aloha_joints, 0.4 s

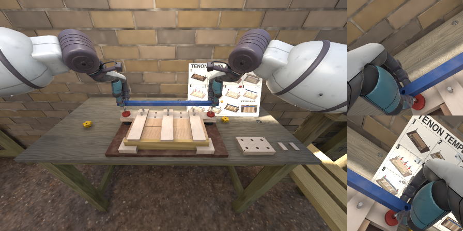R joints 121 44 -71 113 61 -86 57, 763 -98 150, 0 0 -100, 99 15 0, 17, tips 21 39 153, 29 76 155, 6 77 155. L joints 148 70 -101 122 68 -76 63, 701 323 149, 0 0 -100, -99 -14 0, 17, tips 22 -40 153, 31 -77 154, 6 -77 154. Torso joints 280. Camera 264 13 423, 79 12 -60, 15 -99 0
[2.575, 1.227, -1.758, 2.134, 1.194, -1.328, 1.097, 0.14, 0.022, -0.040, 0.153, 0.031, -0.077, 0.154, 0.006, -0.077, 0.154, 2.119, 0.766, -1.235, 1.975, 1.071, -1.507, 0.994, 0.14, 0.021, 0.039, 0.153, 0.029, 0.076, 0.155, 0.006, 0.077, 0.155, 0.280]

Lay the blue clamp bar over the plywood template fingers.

[2.563, 1.226, -1.759, 2.138, 1.186, -1.321, 1.105, 0.02, 0.024, -0.065, 0.144, 0.030, -0.060, 0.148, 0.007, -0.067, 0.150, 2.109, 0.771, -1.237, 1.979, 1.065, -1.501, 0.994, 0.02, 0.024, 0.064, 0.144, 0.029, 0.058, 0.149, 0.006, 0.068, 0.151, 0.280]
